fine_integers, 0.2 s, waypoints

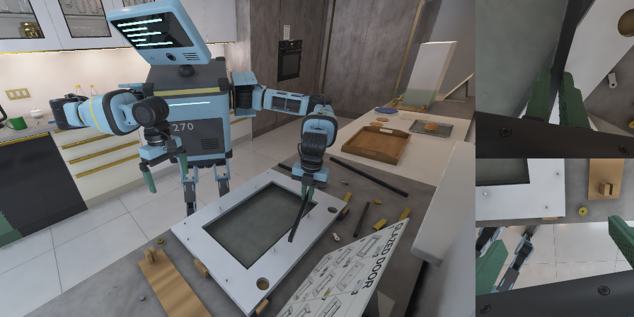R 504 -45 260, 3 4 -100, 74 -68 0, 110. L 486 406 120, 0 0 -100, 57 82 0, 11. Base. Camera 1066 128 610, -88 6 -47, 10 99 -5
50354,-4495,26001,-28547,-12566,-730,11000,48587,40629,11957,-9296,-29974,54,1079,0,0,0

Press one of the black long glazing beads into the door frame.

50376,-4485,26173,-28542,-12566,-776,11000,51135,36895,11757,-11138,-29429,31,9,-2,-4,3
